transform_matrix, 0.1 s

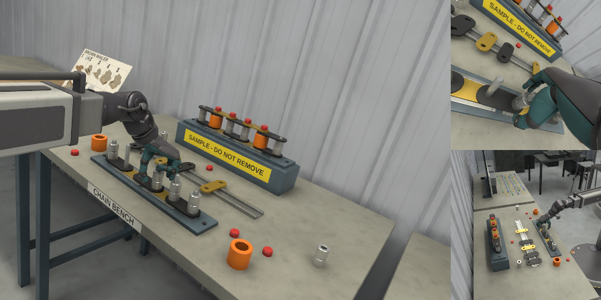R 666 119 908, 0 0 -100, 98 -17 0, 59, tips 15 10 122, 24 84 123, 7 84 123, -9 31 78, -18 32 69. Base. Camera 170 -496 1311, 73 59 -35, 68 -71 21
matrix: 0.175 0.985 0.002 0.666 0.985 -0.175 0.001 0.119 0.002 0.002 -1.000 0.908; gripper: 0.059; thumb: 0.015 0.010 0.122; index: 0.024 0.084 0.123; middle: 0.007 0.084 0.123; ring: -0.009 0.031 0.078; little: -0.018 0.032 0.069
base: 0.000 0.000 0.000

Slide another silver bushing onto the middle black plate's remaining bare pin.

matrix: 0.175 0.985 0.001 0.666 0.985 -0.175 0.002 0.119 0.002 0.001 -1.000 0.918; thumb: 0.015 0.009 0.122; middle: 0.007 0.085 0.123; ring: -0.009 0.031 0.077; little: -0.018 0.032 0.070
